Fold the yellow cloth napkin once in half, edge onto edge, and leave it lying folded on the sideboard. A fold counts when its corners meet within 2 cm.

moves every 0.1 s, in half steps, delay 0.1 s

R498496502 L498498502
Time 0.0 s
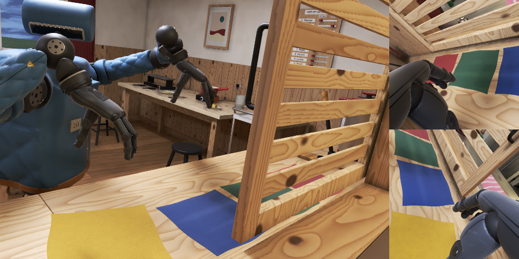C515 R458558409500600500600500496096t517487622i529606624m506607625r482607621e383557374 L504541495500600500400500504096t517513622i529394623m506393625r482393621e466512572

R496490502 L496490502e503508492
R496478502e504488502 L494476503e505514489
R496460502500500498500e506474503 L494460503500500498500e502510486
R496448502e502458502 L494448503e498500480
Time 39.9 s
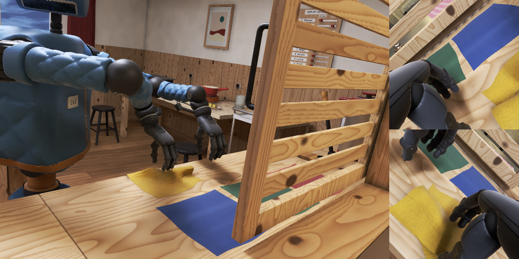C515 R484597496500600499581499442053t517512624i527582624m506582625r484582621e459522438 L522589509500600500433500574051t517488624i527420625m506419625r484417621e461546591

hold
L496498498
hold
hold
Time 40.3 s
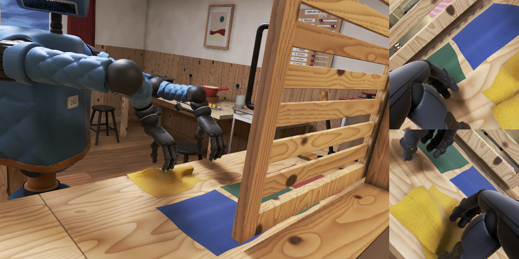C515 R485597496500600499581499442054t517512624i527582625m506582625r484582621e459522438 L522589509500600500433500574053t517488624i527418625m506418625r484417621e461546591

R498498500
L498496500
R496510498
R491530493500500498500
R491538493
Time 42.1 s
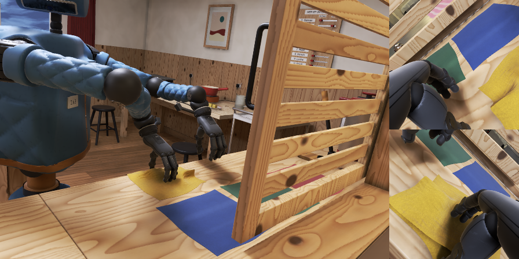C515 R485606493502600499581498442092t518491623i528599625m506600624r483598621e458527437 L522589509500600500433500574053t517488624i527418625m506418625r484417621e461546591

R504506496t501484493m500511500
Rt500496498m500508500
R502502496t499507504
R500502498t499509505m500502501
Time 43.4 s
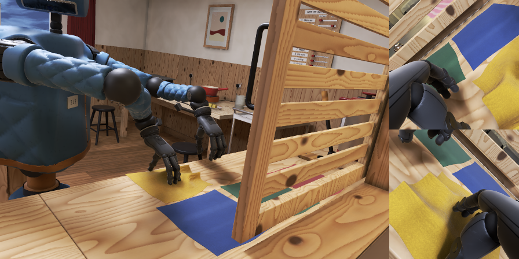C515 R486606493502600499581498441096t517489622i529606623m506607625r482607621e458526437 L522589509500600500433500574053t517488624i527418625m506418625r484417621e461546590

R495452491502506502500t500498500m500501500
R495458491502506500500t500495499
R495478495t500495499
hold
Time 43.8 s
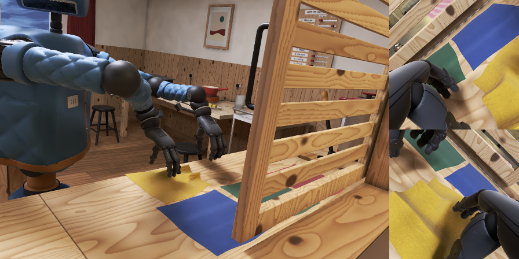C515 R486598491501600500579499439096t517489623i529606623m506607625r482607621e458522434 L522589509500600500433500574053t517488624i527418625m506418625r484417621e461546591

L498498500
hold
R490498487500504500500t500506502i499491502m500495500r500495500 Lt500495500i500505500m500505500r500505500
R480498464500510500500t500511502i499486502m500489500r501489500
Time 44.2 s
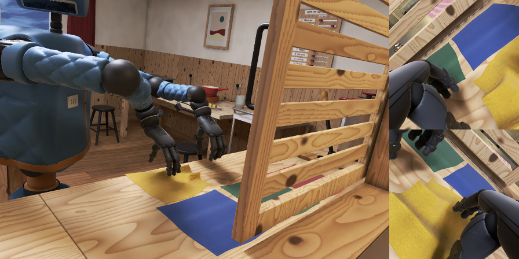C515 R486597491501600500579499439096t516487622i529605624m506607625r482606621e458522434 L522589509500600500433500574053t517488624i527419625m506418625r484418621e461546590

R469498441500514500500t500513501i499493500m500489499r501489500e487496457 L486502498i500505500m500505500r500505500
R463498428500518500500t500505500i500498499m500491499r500496500e482494448 L463510494t500496500m500501500
R464498432500518500500t500503500i500498500m500495500r500496500e480498448 L445516494t501487498i499507499m500504499
R469498443498514500500t500503500m500498500e483498456 L435520494t500498500i500502500m500501500
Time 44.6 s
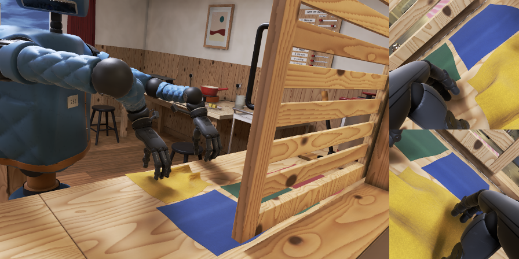C515 R478597476501600500570499429078t517499624i528594625m506593624r483595621e454521422 L516591508500600500433500574038t517479624i526426625m506424624r485423621e460548593

R479498462498510502500t501513501i499492501m500497501r500497500 L435522494498500498500t500503500i500498500
R490498485t500501500i500499500m500499500 L445520494
L466510498m500499500e493506509
Rm500501500 L484502498
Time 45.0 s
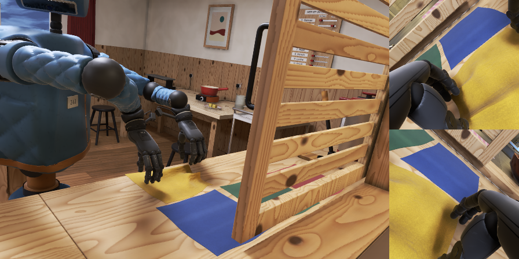C515 R475597471500600500567500426069t517505624i527590625m506591625r483593621e452521418 L505596507501600499433502574041t517482624i526424625m506425624r485423621e458552597

hold
hold
hold
R498518500 L496524502
R498538500 L496548504
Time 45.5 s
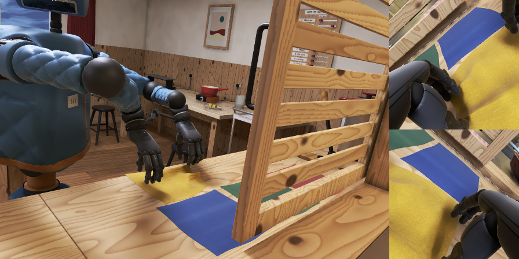C515 R476598471500600499567499426074t517502624i528592625m506592625r483593621e452522419 L504596507501600499433502574042t517482624i526424625m506424624r485423621e457553597

R498538500 L496548504
R498526500 L498530502
R498514500 L498518500
R498506500 L496510500
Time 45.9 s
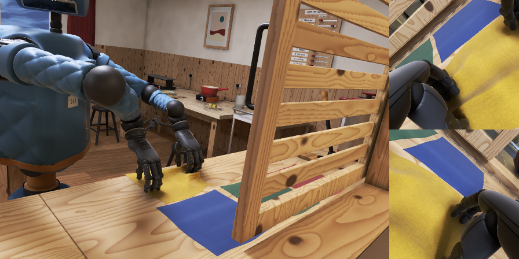C515 R476605471500600499567500426074t517502624i528592625m506592625r483593621e452526420 L504605507501600499433501574042t517482624i526424625m506424624r485423621e455557597

R498504500 L496508500
hold
hold
L495508505t501506500i501495500m500494500r499495500
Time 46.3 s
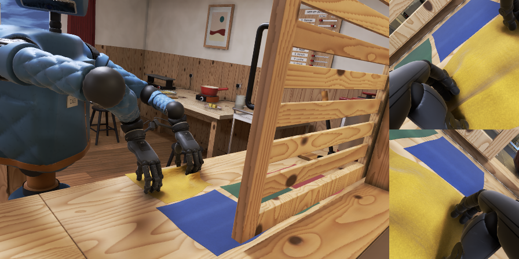C515 R476606471500600499567499426074t517502624i528592625m506592624r483593621e452526420 L504606507501600499433501574042t516483623i526424625m506424624r485424621e455557597

L491508509t501513500i501489500m500489500r499489500
L487508512t501522500i501485500m500484500r499485500
Rm500502501 L487508514t501523499i501489500
L488508516t501519498m500494500
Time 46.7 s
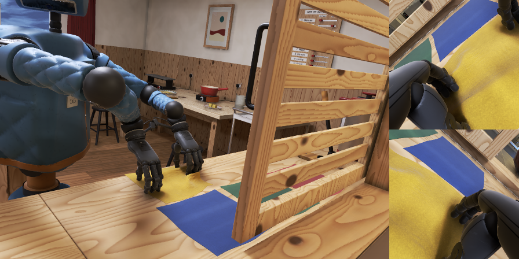C515 R476606471500600499567499426074t516501624i528592625m506591624r483593621e452526420 L503606508501600499433501574069t517496624i527411625m506410625r484410622e455557599

L489506513
Lm500499500
L495504505500500500500t500502500
Rt501500499 Lt499492502i500503500m500502500r500504500
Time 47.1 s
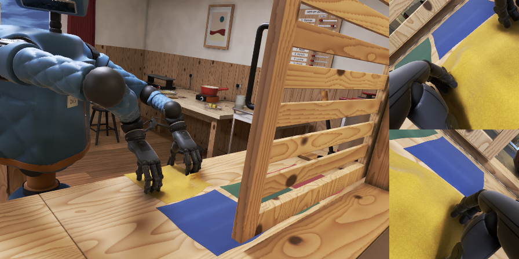C515 R476606471500600499567499426074t516501624i528592625m506592625r483593621e452526420 L502606510502600498433502574085t518509622i528408625m506406624r483408621e454558601

Lt500483503i500507501m500504501r500505500
Lt500475502i499510500m500506500
Rm500502500 Lt500476501i499509500m500506500r500502500
Lt501483500m500504500r500503500
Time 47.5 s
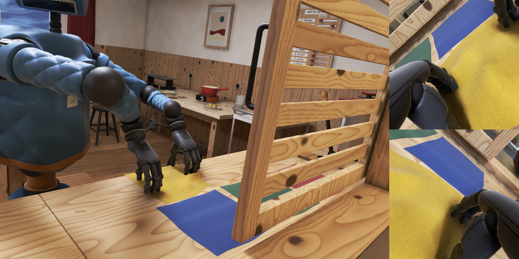C515 R476606471501600499567499426074t517501623i528592625m506592625r483593621e453526420 L501606510501600499433502574070t517499624i527414625m506410625r484412621e454557601

Rt501500501 Lt501507499i501490500m500495500r499495500
Rm500502501 Lt501513499i501488500
Lt501514498
Lt501511498
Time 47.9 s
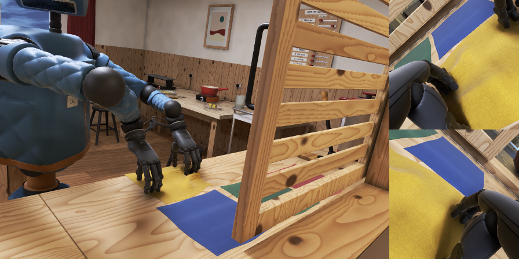C515 R476606471500600499567499426074t517501623i528592625m506592624r483593621e452526420 L502606510501600499433501574069t516495624i527410625m506408624r483409622e454557600

Rt500501500 Lt501507499
hold
Lt501501501m500500501
Lt501499501
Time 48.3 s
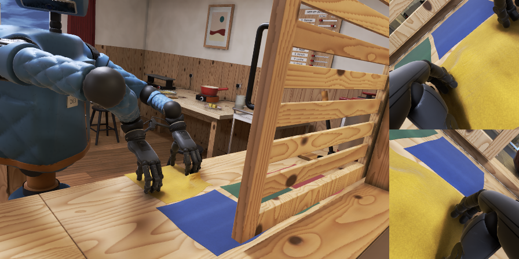C515 R476606471500600499567499426074t517501624i528592625m506592625r483593621e452526420 L502606510502600499433502574081t517505623i528407625m506407624r483408621e454558601

L498494502
L498476502t500498500
L509458489t500497500
L528452466t499497500
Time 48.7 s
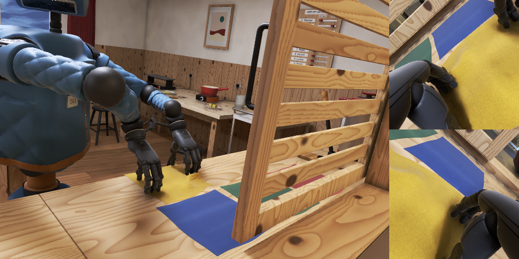C515 R476606471500600499567499426074t517501623i528592625m506592625r483593621e453526420 L501604510501600499433502574080t518503624i528407625m506407625r483408621e454557601

L544466449t499497500
L551488440
L544510449t500499500e514488430
L528528466e504500451
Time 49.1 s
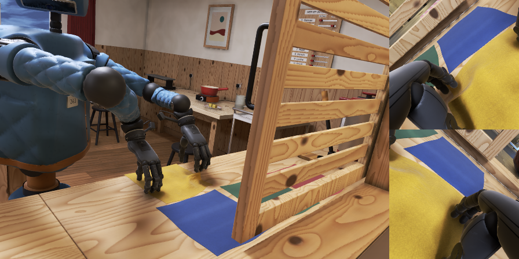C515 R476606471501600499567499426074t517501623i528592625m506592625r483593621e453526420 L510598500501600499433501574076t517500623i528407625m506407625r483408621e459553589

L514536484
L504532496
L500520500
L496512500
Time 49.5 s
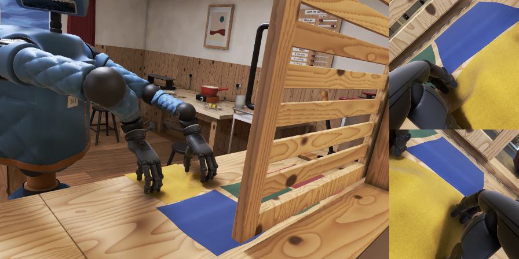C515 R476606471501600499567499426074t517501623i528592625m506592625r483593621e453526420 L515605496501600499433501574076t517499623i528407625m506407625r483408621e459554581

L496506500
hold
hold
L500506500t501505501i501494500m500493500r499494500
Rt500500501 L502506498t501512499i501489500m500486499r499488500
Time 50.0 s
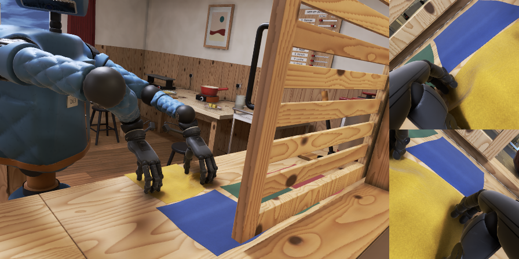C515 R476606471501600499567499426074t517502623i528592625m506592625r483593621e452526420 L515606495502600499433502574076t516500623i528407625m506407625r483408621e459554581

L500508500t502516496i501489498m500483498
L498508502t502514495m500492499r499492499
Rm500501500r500499500 L498506502498500498500t501509496
Rt500509500i500496500m500497500r500495500 Lm500501501
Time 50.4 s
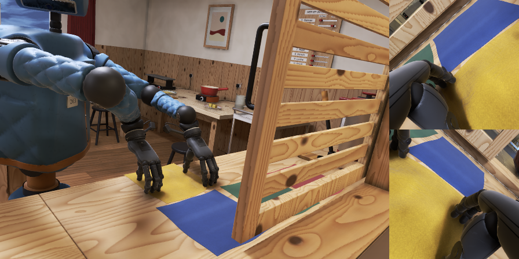C515 R476606471500600499567499426074t517502624i528592625m506592625r483593621e452526420 L516606494502600499433502574096t518516620i529395623m506391623r482394621e459554580

Rt501519500i499490501m500494500 Lt499497501m500501501
Rt501527498i499486500m500491499 Lt500494502
Rt501520498r500496500 Lt500494503m500502501
Rt501511498i500493499m500492500r501492500 Lt500495502
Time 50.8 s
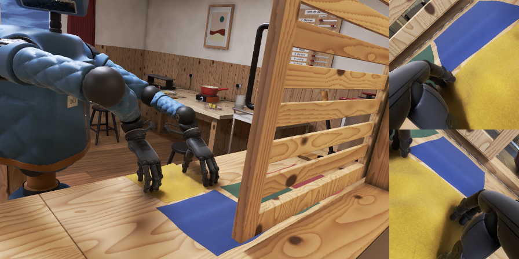C515 R476605471500600500567500426054t517514624i527583626m506587624r484588621e452526420 L515606495502600498433503574096t517517620i529394623m506392624r482393621e459555580

Rt500504499i499492499m500490500r501488500 Lm500502501
R494504501500500500500t500499500i500494499r501487500 Lt499494502
Rt500498500m500494500r501490500 Lt500494502m500502501
Ri500498500r501493500 Lt500493502
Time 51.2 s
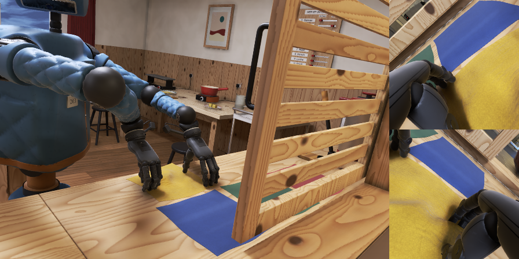C515 R476606471501600500567499426032t518526622i526574624m506575624r485574621e452526420 L516606494502600498433503574096t517515621i529394623m506392625r482393621e459554580

Rt499496501m500498500 Lt500493502
Rr500497500 Lt500493502
Rm500498500 Lt500493502
R496492500 L496494502m500502500
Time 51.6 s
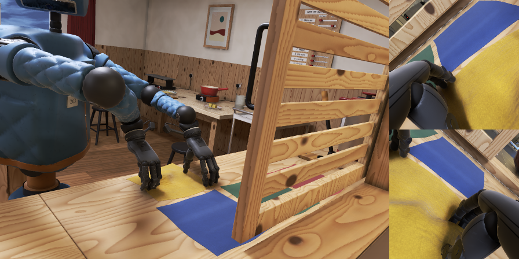C515 R476606471501600500567499426032t517525623i526573624m506573624r486568621e452526420 L516606494502600498433503574096t517513622i529394623m506393625r482393621e459554580

R496478500r500499500 L496476504500500502500t500493502
R498458500t500497501i500501501m500502501r500502500 L493456513
R496446500t500492500i501507500m500507500r499511500e497468492 L486444522500500500500t500504499m500499499
R496460502t500487500i501512500m500513500r499512500e500472498 L484460520502500500500t500506498
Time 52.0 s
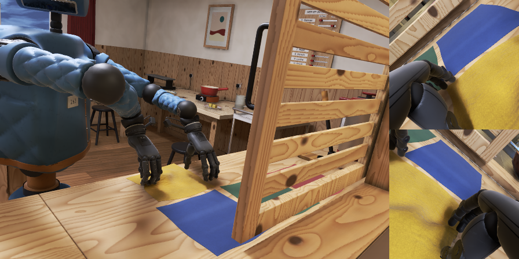C515 R476598471500600500567500426039t517519624i526575625m506574624r485571622e452522418 L514599497501600499433502574096t517507623i529394623m506394625r482393621e460552584

R498482502t500484500i501515500m500516500r499515500 Lm500499500
Rt500487500i501513500m500513500r499515500 L498496502t500503499
Rt500492500r499512499
Rm500503500
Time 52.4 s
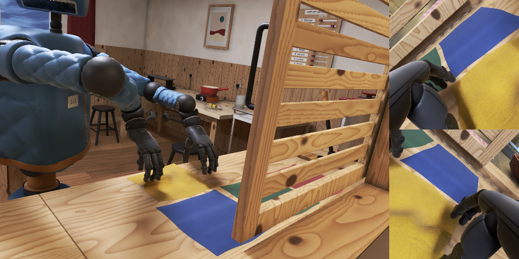C515 R476596471500600500567500426070t517504624i528590625m506590624r484588622e452520418 L514597498501600499433501574096t517512622i529394623m506393625r482393621e460551585

L496498500
hold
hold
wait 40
R502498496t500502500i500498500m500498500r500497500 L487496512t500493502i500504502m500501500r500503500
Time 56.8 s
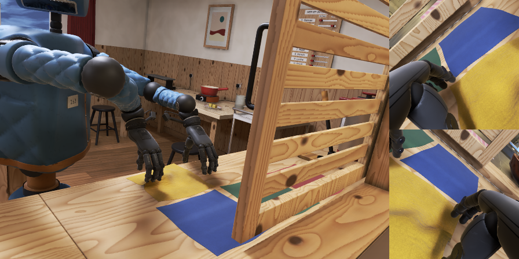C515 R476596471500600500567499426074t517501624i528592625m506592624r483592621e452520418 L514597498501600499433501574096t517513622i529394623m506393625r482393621e460551585

R507498491t500505500i500495500m500495500r501494500 L478494521t500488502i499510502m500507500r501508500
R509496491498500498500t500505500m500495500 L476494523i499509501m500512500r501513500
R507496493t500505500i500495500m500495500r501494500 L478494521m500512500r501511500
R504498496t500505500i500495500m500495500 L483496512t500496500i500503500m500505500r501506500
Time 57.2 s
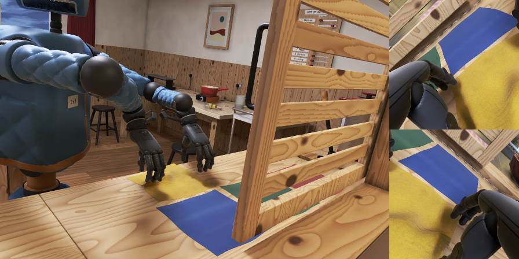C515 R477596469501600499567499426066t517505624i527588625m506588624r484587621e451520417 L510596501501600499433501574084t517502624i528403625m506400625r483402621e459552590

R500498498t500503500i500498500m500499500 L493498505t500499500i500501500m500499500
Rt501515499i499492500m500496500 Lt500490501i500506501m500502500
Rt500503500i500498500m500499500 Lt500499500i500501500
R498500500t500498500i500501500 Lt500496500i500502500m500501500
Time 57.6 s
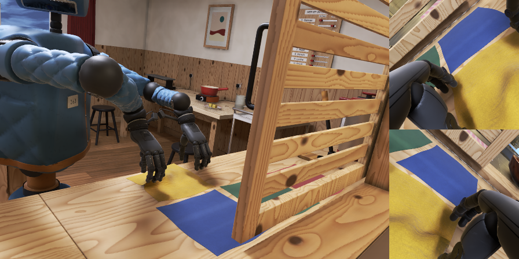C515 R478597468501600499567498426049t517516623i527581625m506583624r484583621e451520417 L509596503501600499433501574072t517495624i528408625m506406625r483408621e459552592

R498520502i500503500 Lt500504499i500499499m500501500
R500540502 Li500501500
R500540502
R498530502 Lt500501500
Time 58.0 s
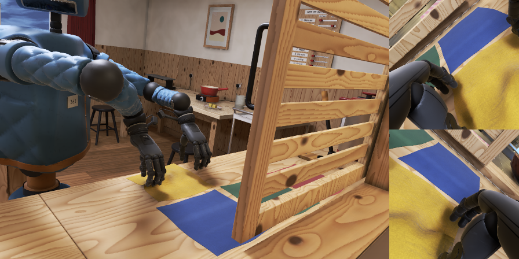C515 R478602469501600499567498426056t517511624i527583625m506583624r484583621e452525418 L509596503501600499433501574074t517498623i528408625m506408625r483408621e459552592

R496518502
R498510500
hold
hold
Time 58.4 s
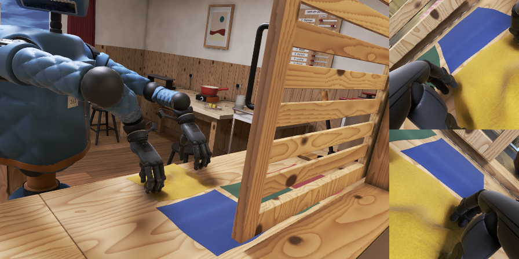C515 R478606469501600499567499426056t516511623i527583625m506583624r484583621e452526418 L508596503501600499433501574074t517499623i528409625m506408625r483408621e459552592

R494506503498500498500t501497500i500502500m500502500r500502500
R491506505t501491500i501508500m500509500r499508500
R489506507t501483500i501513500m500515500r499513500
R489506509t501476498i501516500m500516500r499516500
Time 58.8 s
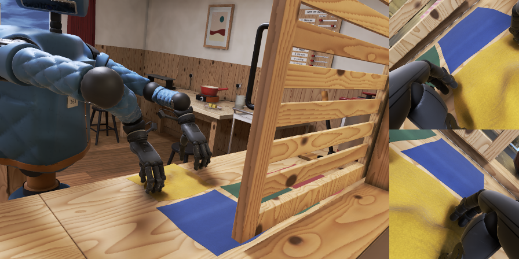C515 R478606469502600499567498426064t517508623i527588625m506589625r484589621e452527419 L509596503501600499433501574074t517499623i528409625m506408625r483408621e459552592

R489508507t501473494i501515499m500515500r499513500e506504515
R491506505t502480493m500513500
R494504503t501491496m500511500r500505500
R496504502t499504502
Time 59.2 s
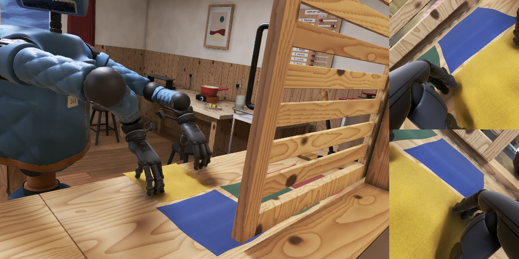C515 R476606471502600498567497426096t518479618i529604624m506607624r482604621e453527421 L509596503501600499433501574074t517499624i528409625m506408625r483408621e459552592

Rt499509504m500503500r500502500
hold
Rt500506502m500499500
Rt500506502m500498500
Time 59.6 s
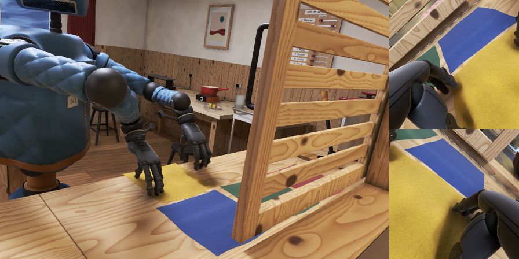C515 R476606471502600498567497426096t517483620i529604624m506612624r482607621e453527421 L509596503501600499433501574074t517499624i528409625m506408625r483408621e459552592

Rt500506502m500497500
Rt500506502i500502499m500496501
Rt500506502i500503499m500496501
Rt500506502m500495502
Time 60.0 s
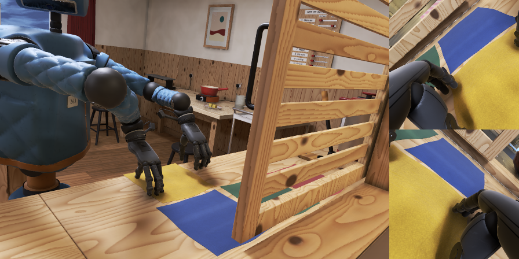C515 R476606471502600499567498426096t517485621i529603624m506611624r482607621e453527421 L509596503501600499433501574074t517499623i528409625m506408625r483408621e459552592

Rt500506502
R496502498i500501500m500494502
R496490498t500506502m500494501
R496474498500500502500m500494501
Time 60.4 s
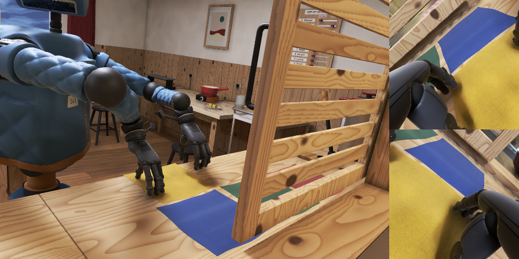C515 R476605471502600498567498426096t517490623i529606623m506606625r482607621e453526420 L509596503501600499433501574074t517499623i528409625m506408625r483408621e459552592

R494456499t500501500m500499500
R488444501502500502500t500497499m500502499
R488456501t500495499m500503499e497472492
R494480501
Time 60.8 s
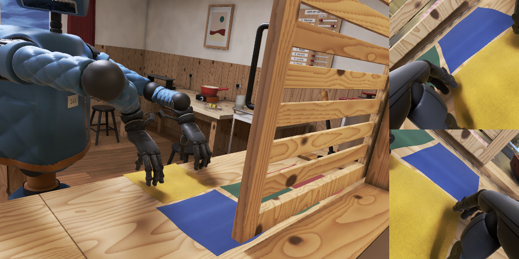C515 R475596471501600500567499426096t517489622i529606623m506606625r482607621e452521418 L509596503501600499433501574074t517499624i528409625m506408625r483408621e459552592

hold
hold
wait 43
Rt500504501i500498501m500499500r500499500
R498498502t500510502i499490501m500494500r501493500 L500498502
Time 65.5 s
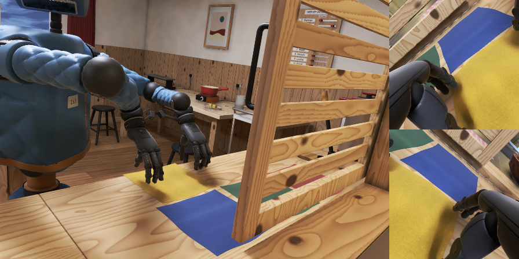C515 R475596471500600500567499426096t517487622i529606623m506607624r482607621e452520418 L509596503501600499433501574074t517499623i528409625m506408625r483408621e459552592

R500500502500498500500t500514502i499486501m500488500r501488500 L502500504500498500500
R500502502i499494500m500488500r501488500 L502502504
R500502500500498500500t500506500i500496500m500495500r500495500 L500502502500498500500
Rt500498500i500499500m500501500r500497500 L498500502500498500500
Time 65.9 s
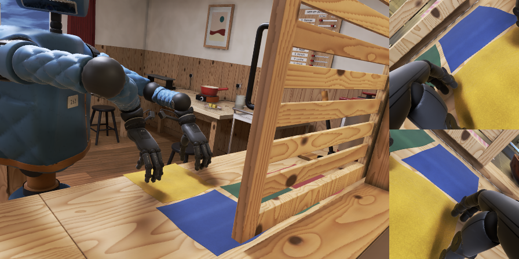C515 R475596471500600500568500426079t517499624i528594625m506596624r483595621e452521418 L509597503501600499432501574074t517499624i528409625m506408625r483408621e459552592

Rt500500501i499493500m500499500 L498498502
R498498502t500493498i500499500m500497500
Rt500499499
Rt500498498
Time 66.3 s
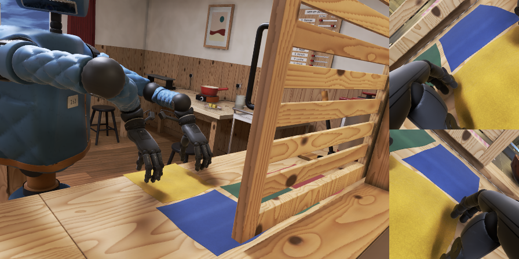C515 R475597471500600500568500427077t517498625i528591625m506593624r483593621e452521418 L510597503501600499432501573074t517499624i528409625m506408625r483408621e459552592

Rt500501499
R498500500t500503500 L498500500
R498520500t500513501i499492500m500496500 L498518500e498502496
R498536500t500502500i500501500m500499500 L496536500e496510496
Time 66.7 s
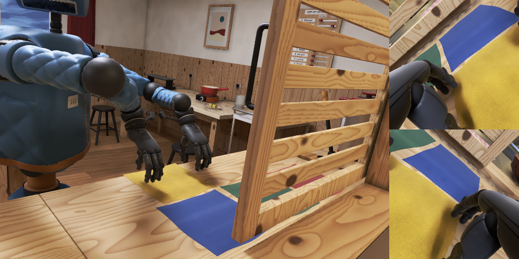C515 R475598471500600500568500427075t517500624i528591625m506592624r483593621e452522419 L510598503501600499432501573074t517499624i528409625m506408625r483408621e459553592

R498526500i500502500m500501500 L496526500
R498508500m500502500
hold
hold
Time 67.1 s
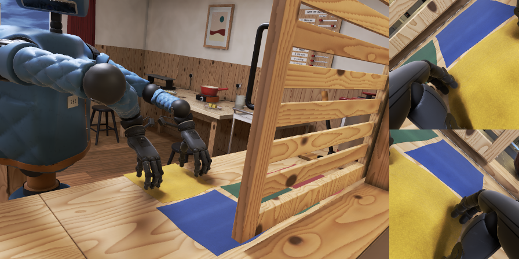C515 R475603471500600500568500427073t517502624i528591625m506592624r483593621e452524419 L509602503501600500432501573074t517499624i528409625m506408625r483408621e458554591

hold
hold
R500508500500498498500 L500508498
R502516498 L500520496
R502516498 L498520496
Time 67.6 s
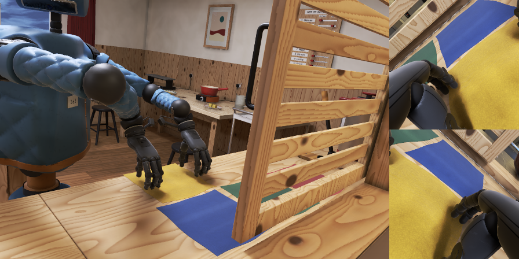C515 R475603471501600500569499427074t517501624i528592625m506592624r483593621e452525419 L510603503501600499432501573074t517499624i528409625m506408625r483408621e458554591

R500512500 L496512498
L496506500
L496506502500500500500
L498506502
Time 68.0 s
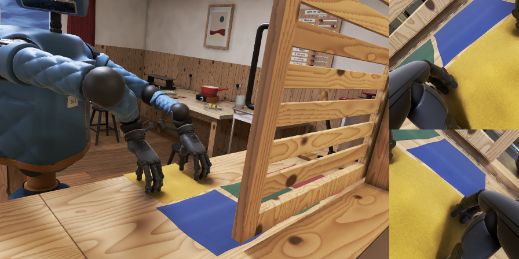C515 R476606471501600500569499427074t516502624i528592625m506592624r483593621e452526419 L510606502501600499432501573074t516499623i528409625m506408625r483408621e458556590

hold
Rt501503500i500498500m500497500r500497500 Lt501496500i500501500m500503500r500503500
Rt500505500i500495500m500495500r500495500 Lt501494500i500503499m500505500r501506500
R496504500r500495500
Rt501506500i500495500m500495500r500495500 Lt500493500i500504500m500505500r500505500
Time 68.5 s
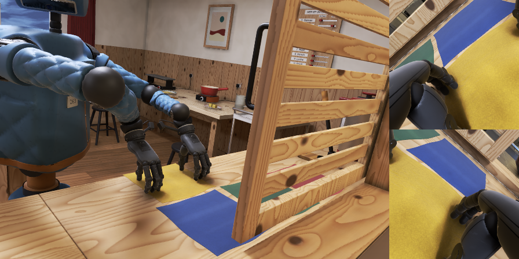C515 R476606471501600500569499427070t516502623i527588625m506590624r484589621e452526419 L510606502501600499432501573070t516498623i527411625m506411624r484412621e458556590

Rt501506500i500495500m500495500r500495500 Lt500493500i499506500m500505500r500505500
Ri500495500m500495501r500495500 Li499506500m500505500r500505500
Rt500506501i500495500m500495501r500495500 Lt501493500i499505500m500505500r500505500
Rt500506501i500495500m500495501r500495500 Li499506500m500505500r500505500
